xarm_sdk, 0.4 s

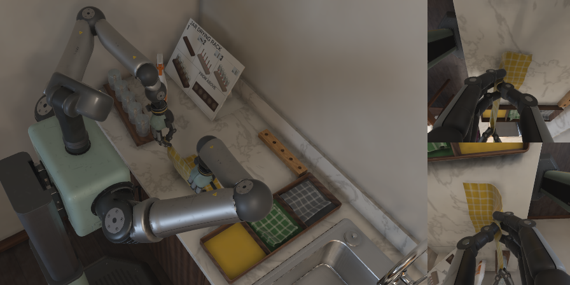R 404 -119 1084, 5 20 -98, -100 -1 -5, 0, tips 0 -8 145, 23 -1 145, 0 9 149, -23 0 145. L 411 126 1082, 5 -20 -98, 100 0 5, 0, tips 0 3 145, 23 4 145, 0 -12 150, -23 1 145. Base. Camera -124 -770 2320, 42 49 -76, 81 -58 8
right.set_servo_cartesian([403.6, -118.9, 1084.0, -176.9, 11.7, -89.0])
right.set_gripper_position(0)
right.move_thumb(0.0, -7.7, 145.4)
right.move_index(23.0, -1.0, 144.7)
right.move_middle(0.0, 8.7, 148.8)
right.move_ring(-23.0, -0.4, 145.1)
left.set_servo_cartesian([411.1, 126.3, 1082.4, 177.0, 11.4, 89.7])
left.set_gripper_position(0)
left.move_thumb(0.0, 2.8, 144.7)
left.move_index(23.0, 3.9, 145.1)
left.move_middle(0.0, -11.7, 149.5)
left.move_ring(-23.0, 0.5, 144.9)
base.move(0.0, 0.0, 0.0)

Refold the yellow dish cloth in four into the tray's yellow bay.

right.set_servo_cartesian([379.8, -119.0, 1049.1, -179.3, 11.9, -89.9])
right.set_gripper_position(1)
right.move_thumb(0.0, 0.0, 141.4)
right.move_index(23.0, -1.3, 144.5)
right.move_middle(0.0, -2.0, 144.5)
right.move_ring(-23.0, -1.4, 144.6)
left.set_servo_cartesian([387.3, 126.9, 1047.7, 179.5, 11.5, 90.2])
left.move_thumb(0.0, -3.9, 141.5)
left.move_index(23.0, 4.2, 144.9)
left.move_middle(0.0, 0.9, 145.4)
left.move_ring(-23.0, 0.8, 144.7)
base.move(0.0, 0.1, 0.0)
